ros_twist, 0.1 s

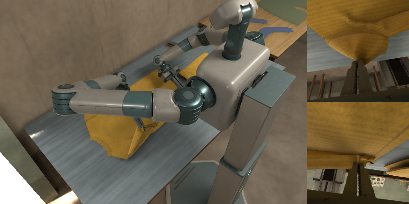R 405 -223 42, -88 4 -47, -5 -100 0, 5. L 342 233 175, -58 6 -81, -9 -100 -1, 4. Base. Camera -263 748 1185, 48 -49 -73, -74 -68 -3

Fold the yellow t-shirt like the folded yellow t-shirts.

right_twist: {linear: {x: 0.000, y: 0.000, z: 0.000}, angular: {x: 0.00, y: 0.00, z: 0.00}}
right_gripper: {position: 0.000}
left_twist: {linear: {x: 0.127, y: 0.000, z: -0.008}, angular: {x: 0.03, y: 0.15, z: -0.36}}
left_gripper: {position: 0.006}
cmd_vel: {linear: {x: 0.000, y: 0.000}, angular: {z: 0.00}}
